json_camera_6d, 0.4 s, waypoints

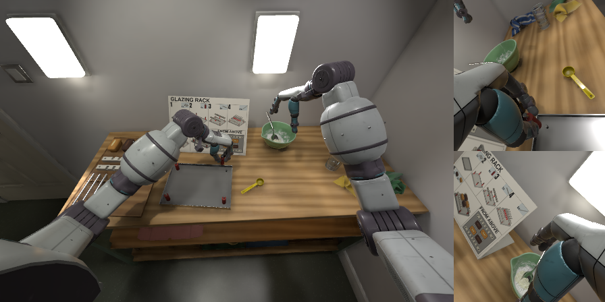R 239 -134 734, 0 68 73, -43 -66 62, 119, tips 21 -14 152, 30 130 154, 6 130 155. L -23 32 790, 0 69 72, -90 32 -31, 6, tips 22 -44 153, 34 -73 155, 9 -69 154. Base. Camera 726, 0 -68 -73
{"right": {"position": [0.239, -0.134, 0.734], "rotation": [-0.905, 0.310, -0.291, -0.426, -0.661, 0.618], "gripper": 0.119, "thumb": [0.021, -0.014, 0.152], "index": [0.030, 0.130, 0.154], "middle": [0.006, 0.130, 0.155]}, "left": {"position": [-0.023, 0.032, 0.790], "rotation": [0.442, 0.650, -0.618, -0.897, 0.319, -0.306], "gripper": 0.006, "thumb": [0.022, -0.044, 0.153], "index": [0.034, -0.073, 0.155], "middle": [0.009, -0.069, 0.154]}, "base": [0.000, 0.000, 0.000]}

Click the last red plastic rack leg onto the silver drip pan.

{"right": {"position": [0.239, -0.134, 0.734], "rotation": [-0.905, 0.309, -0.292, -0.426, -0.661, 0.618], "gripper": 0.119, "thumb": [0.021, -0.013, 0.152], "index": [0.030, 0.130, 0.154], "middle": [0.006, 0.130, 0.155]}, "left": {"position": [-0.002, 0.056, 0.830], "rotation": [0.443, 0.654, -0.613, -0.896, 0.326, -0.301], "gripper": 0.000, "thumb": [0.023, -0.059, 0.148], "index": [0.033, -0.065, 0.152], "middle": [0.008, -0.061, 0.150]}, "base": [0.000, 0.000, 0.000]}
